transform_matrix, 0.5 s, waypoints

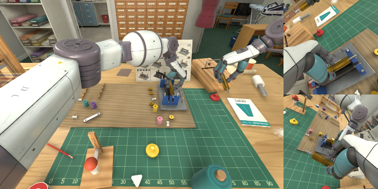R 728 -418 216, 0 0 -100, 26 97 0, 16, tips 22 41 153, 34 77 154, 9 77 154. L 823 -184 97, 1 26 -97, 3 97 26, 16, tips 21 -40 153, 33 -77 154, 9 -77 154. Base. Head 0 41. Camera 194 0 583, 75 0 -66, 0 -100 0
right matrix: -0.967 0.257 0.003 0.728 0.257 0.967 -0.004 -0.418 -0.004 -0.003 -1.000 0.216; gripper: 0.016; thumb: 0.022 0.041 0.153; index: 0.034 0.077 0.154; middle: 0.009 0.077 0.154
left matrix: -0.999 0.030 0.012 0.823 0.032 0.965 0.259 -0.184 -0.004 0.259 -0.966 0.097; gripper: 0.016; thumb: 0.021 -0.040 0.153; index: 0.033 -0.077 0.154; middle: 0.009 -0.077 0.154
base: 0.000 0.000 0.000
head: 0.000 0.722

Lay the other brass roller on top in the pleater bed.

right matrix: -0.967 0.256 0.003 0.728 0.256 0.967 -0.004 -0.418 -0.004 -0.003 -1.000 0.218; gripper: 0.001; thumb: 0.026 0.067 0.143; index: 0.032 0.063 0.150; middle: 0.008 0.065 0.148
left matrix: -1.000 0.029 0.013 0.823 0.031 0.966 0.258 -0.185 -0.005 0.259 -0.966 0.083; gripper: 0.001; thumb: 0.023 -0.068 0.143; index: 0.031 -0.063 0.149; middle: 0.008 -0.063 0.149
head: 0.000 0.724
